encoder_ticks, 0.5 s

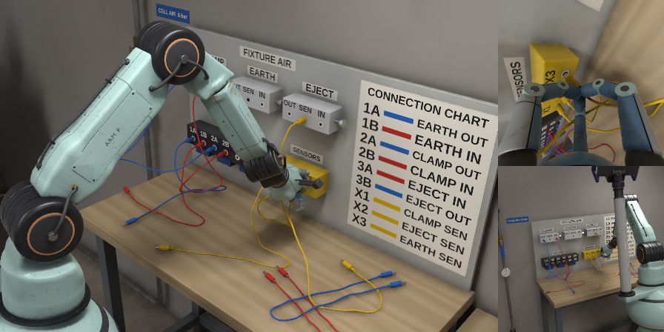R joints 12 34 109 -53 -24 -126, 625 -63 133, 72 16 -68, -69 19 -69, 1, tips 0 -8 130, 8 2 132, -8 3 132. Torso joints 280. Base. Camera -397 -860 880, 64 61 -46, 69 -72 0
2189,2429,3288,1446,1774,616,1,0,-8,130,8,2,132,-8,3,132,280,0,0,2048

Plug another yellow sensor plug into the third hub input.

2187,2433,3283,1446,1775,616,0,0,-6,128,-1,-1,125,1,0,126,280,0,0,2048
